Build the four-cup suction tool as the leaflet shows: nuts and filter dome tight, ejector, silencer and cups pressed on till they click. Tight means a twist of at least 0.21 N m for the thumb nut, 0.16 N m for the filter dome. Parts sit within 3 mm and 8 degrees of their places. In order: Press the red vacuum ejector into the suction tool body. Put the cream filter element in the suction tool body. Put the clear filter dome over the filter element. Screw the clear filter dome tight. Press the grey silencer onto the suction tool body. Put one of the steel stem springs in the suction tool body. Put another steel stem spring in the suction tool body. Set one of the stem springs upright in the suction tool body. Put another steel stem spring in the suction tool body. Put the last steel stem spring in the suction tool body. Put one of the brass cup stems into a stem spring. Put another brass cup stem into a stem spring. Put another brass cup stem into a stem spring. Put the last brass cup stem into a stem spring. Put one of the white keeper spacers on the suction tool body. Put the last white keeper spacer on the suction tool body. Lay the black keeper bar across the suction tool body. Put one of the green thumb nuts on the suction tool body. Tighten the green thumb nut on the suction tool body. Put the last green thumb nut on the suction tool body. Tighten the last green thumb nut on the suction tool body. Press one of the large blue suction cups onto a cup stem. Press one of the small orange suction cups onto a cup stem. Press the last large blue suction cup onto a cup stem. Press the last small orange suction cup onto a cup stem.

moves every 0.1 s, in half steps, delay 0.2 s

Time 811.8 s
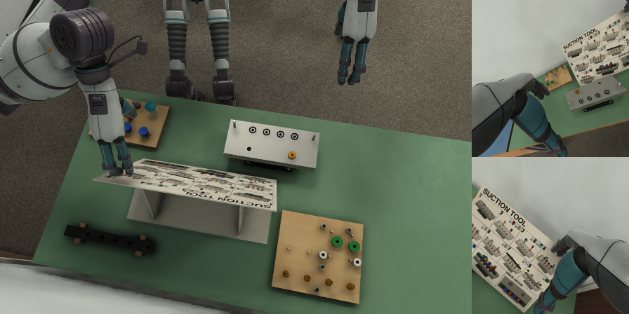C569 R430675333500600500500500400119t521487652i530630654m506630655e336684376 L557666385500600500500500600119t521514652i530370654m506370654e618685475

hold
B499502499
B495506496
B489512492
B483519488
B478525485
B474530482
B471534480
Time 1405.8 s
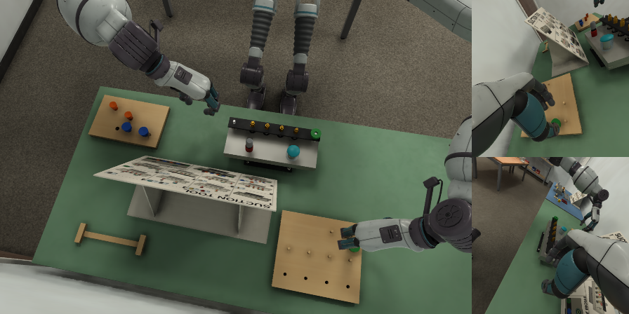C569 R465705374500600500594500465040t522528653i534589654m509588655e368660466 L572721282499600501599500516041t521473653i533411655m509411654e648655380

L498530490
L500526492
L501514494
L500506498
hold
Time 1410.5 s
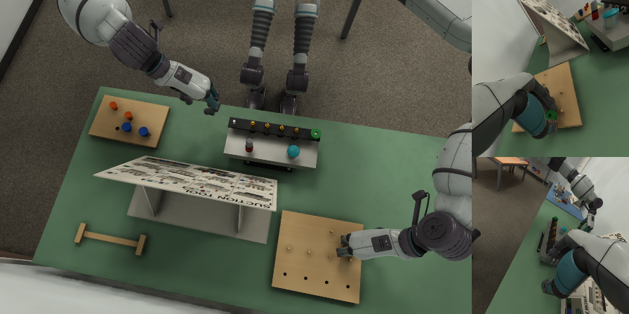C569 R465705374500600500594500465040t522528653i534589654m509588655e368660466 L572734279500600500599500516019t521465653i534428655m508424654e646661378

L500494500
L500486500
L500480500
L500478502500498500500
L501466504500492500500
L500452508500486500500
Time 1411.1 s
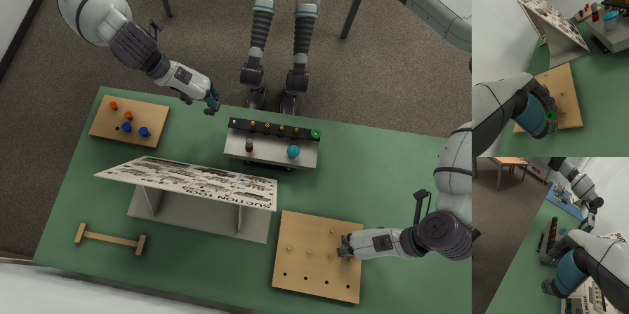C569 R465705374500600500594500465040t522528653i534589654m509588655e368660466 L572731279500600500599500516019t521465653i534428655m508424655e646659378

L497440515500482500500
L492438522500478500500
L491448526500472500500
L490464532500466500500
L489476537500464500500
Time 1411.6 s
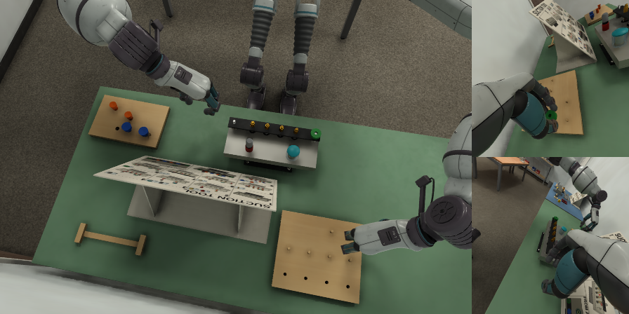C569 R465705374500600500594500465040t522528653i534589654m509588655e368660466 L571719283500600500595500530019t521465653i534428655m508424655e652650384

L487480541500464500500
L485480541500464502500
L488480543500464502500
L488482543500464500500
L486482543500464500500e510448531
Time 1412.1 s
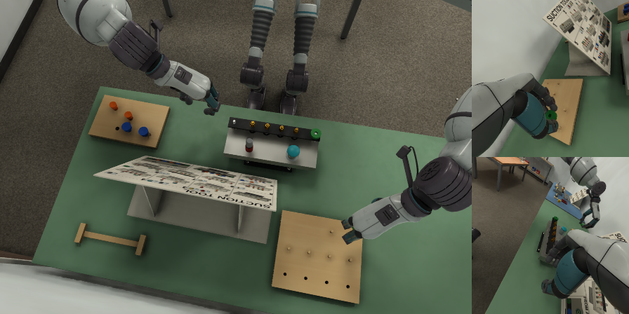C569 R465705374500600500594500465040t522528653i534589654m509588655e368660466 L568713292500600501581500558019t521465653i534428655m508424655e660638393

L486482543500464500500
L485484541500464500500
L486484543500464500500
L484482544500464498500
L488480543500464498500
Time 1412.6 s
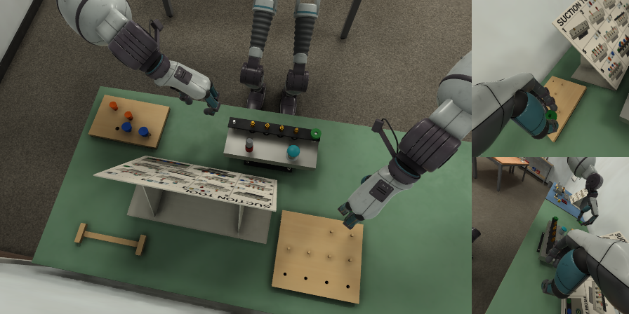C569 R465705374500600500594500465040t522528653i534589654m509588655e368659466 L565709303500600500559500581019t521465653i534428655m508424655e660624401

L488482543502464500500
L488484543502464500500t503486497m500507497
L486484543500464498500
L483486542500464498500
L485488541500464500500e483478505
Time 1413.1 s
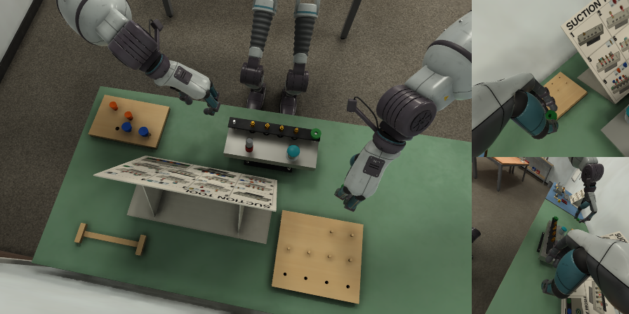C569 R465705374500600500594500465040t522528653i534589654m509588655e368659466 L561704314500600501532500595019t522466653i534428655m509424654e656611406

L489494539502464500500e489496496
L490494534502464498500e486496492
L488496533500464498500e481494487
L485498537500464498500e483502483
L485498537502464500500e483510477
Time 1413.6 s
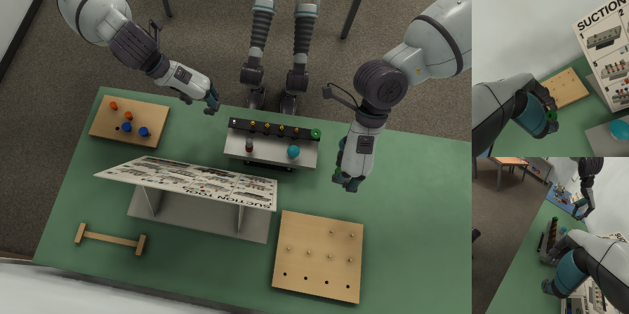C569 R465705374500600500594500465040t522528653i534589654m509588655e368660466 L558702323500600500501500600019t522466653i535428655m509424654e652608406

L485500537502464500500e481514473
L487500537502464498500e478514472
L489504537502464498500e476514472
L488500535502464498500e469502475
L486500535502464500500e467502474
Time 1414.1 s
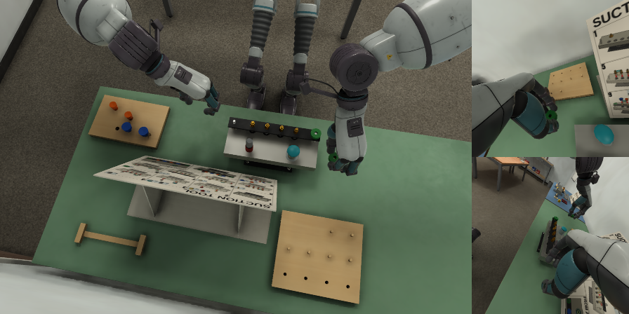C569 R465705374500600500594500465040t522528653i534589654m509588655e368660466 L555702333500600500469500595019t522466653i535428655m509424654e649611400

L485500537502464500500e468510469
L485502537502466498500e471522465
L486502535502464498500e469522465
L486500535502464500500e464510472
L486500535502464500500e457494479
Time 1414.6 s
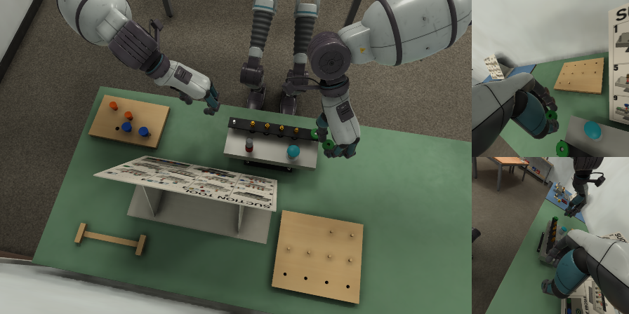C569 R465705375500600500594500465040t522528653i534589654m509588655e368660466 L552701342500600499442500581019t522466653i535428655m509424654e642614393

L487500537504464499500e454486484
L487500537504464499500e455484486
L488500535502466500500e459486487
L491500528502472498500t501485496e466490490
L494502522504480497500
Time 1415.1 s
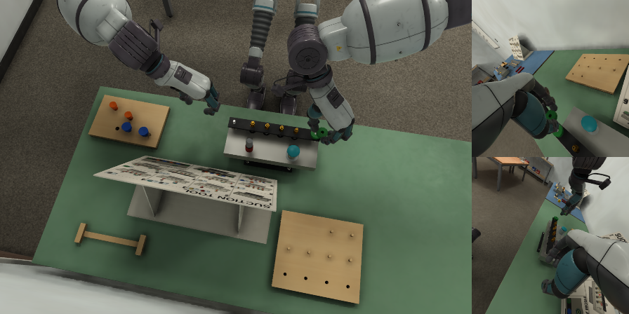C569 R465705375500600500594500465040t522528653i534589654m509588655e368659466 L549701351499600500419500559019t522466653i535428655m509424654e632611389

L496500511504488499500
hold
hold
hold
B500499500
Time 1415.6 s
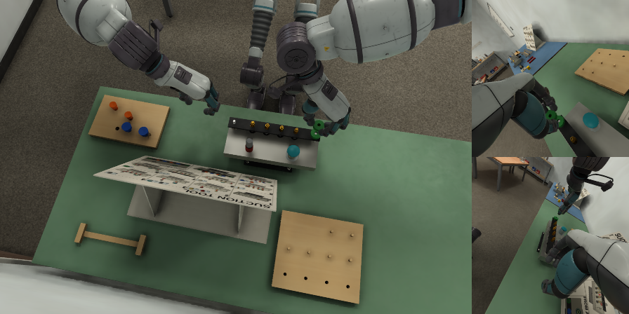C569 R465705374500600500594500465040t522528653i534589654m509588655e368660466 L548701354500600501412500548019t522466653i535428655m509424654e629610388

B500496500
B500490500
B500485500
B500479500
B500475500
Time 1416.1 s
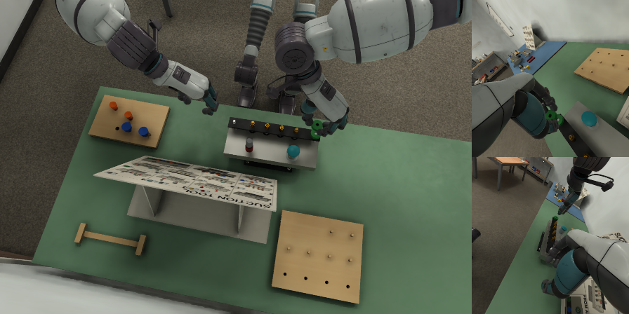C569 R462705375500600500594500465040t522528653i534589654m509588655e365660467 L545701355500600501412499548019t522465653i535428655m509424654e626610389

B500471500
B500468500
B500464500
B500462501
B500461500
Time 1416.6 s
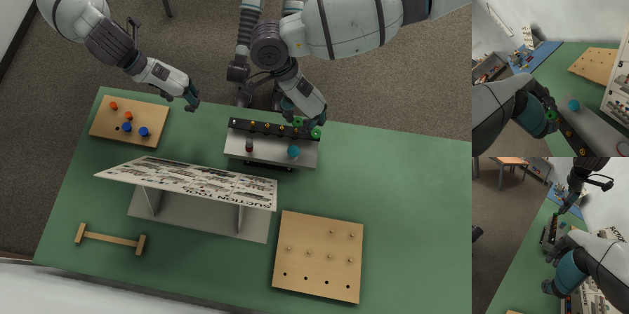C569 R448705378500600500594500465040t522528653i534589654m509588655e350660470 L530701358500600501412499548019t522465653i535428655m509424654e611610392

B500460500
B500460500
B500460501
B500462500
B500464500
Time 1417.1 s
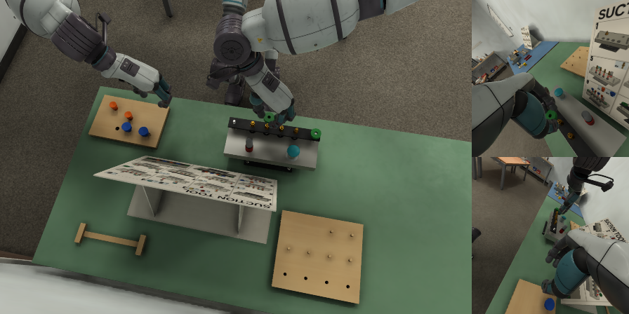C569 R428705382500600500594500465040t522528653i534589654m509588655e331660473 L511701362500600501412500548019t522465653i535428655m509424654e592610395

B500467500
B500470500
B500475500
B500479500
B500484500
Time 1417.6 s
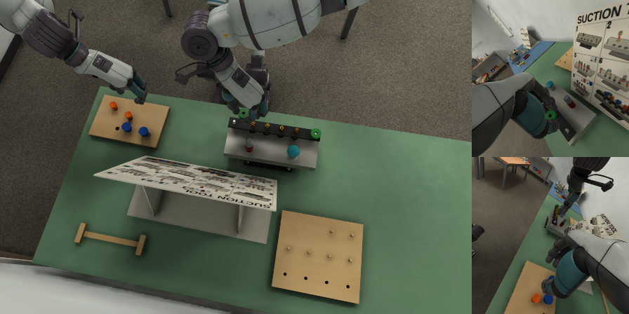C569 R412705385500600500594500465040t522528653i534589654m509588655e315660476 L495701365500600501412500548019t522465653i535428655m509424654e576610398

B500489500
B500495500
hold
hold
L502504500
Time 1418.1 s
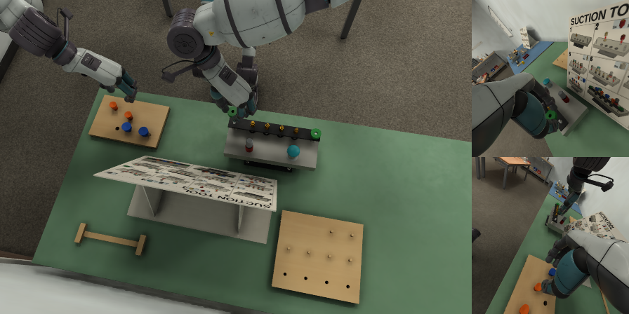C569 R407705385500600500594500465040t522528653i534589654m509588655e310660477 L490701365500600501412500548019t522465653i535428655m509424654e571610399

L502506500
L502510500
L502514498
L502518498
L502522498
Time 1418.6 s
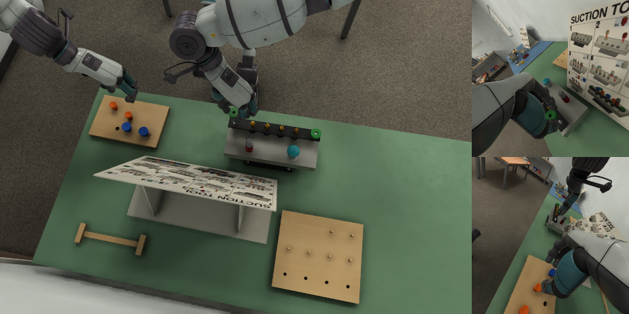C569 R407705385500600500594500465040t522528653i534589654m509588655e310660477 L491703365500600501412500548019t522465653i535428655m509424654e571611399

L502520500
L500518500
L500514500
L500514500
L500510500
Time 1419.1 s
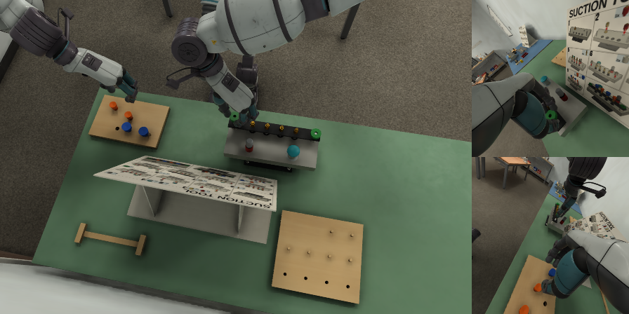C569 R407705385500600500594500465040t522528653i534589654m509588655e310660477 L491708365500600501412500548019t522465653i535428655m509424654e570613397

L500510502
L498508502e501510494
hold
L500502500
hold
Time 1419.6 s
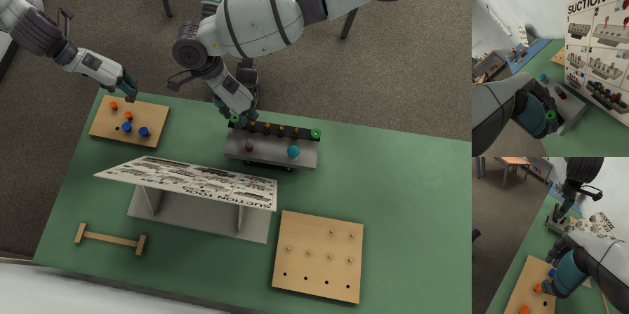C569 R407705385500600500594500465040t522528653i534589654m509588655e310660477 L491710365500600501412500548019t522465653i535428655m509424654e570615396

L500502500
hold
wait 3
L498498500
hold
hold
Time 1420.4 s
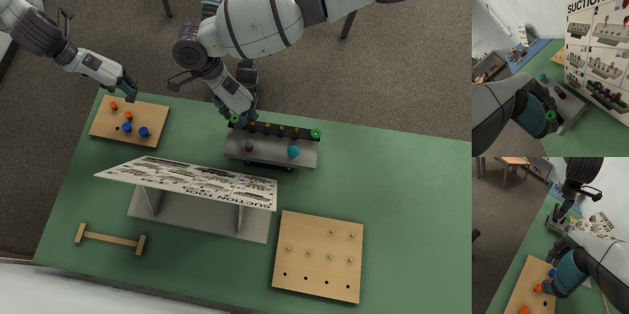C569 R407705385500600500594500465040t522528653i534589654m509588655e310660477 L491710365500600501412500548019t522465653i535428655m509424654e570615396

hold
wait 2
L498502500e501508496
hold
hold
L500502500
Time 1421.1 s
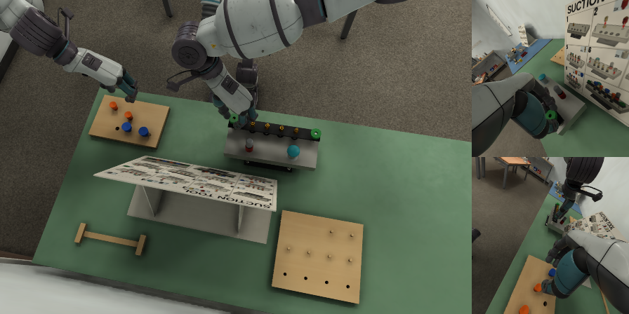C569 R407705385500600500594500465040t522528653i534589654m509588655e310660477 L490710365500600501412500548019t522465653i535428655m509424654e570616396

L500504500
L500504500
L500504500
hold
L500504500
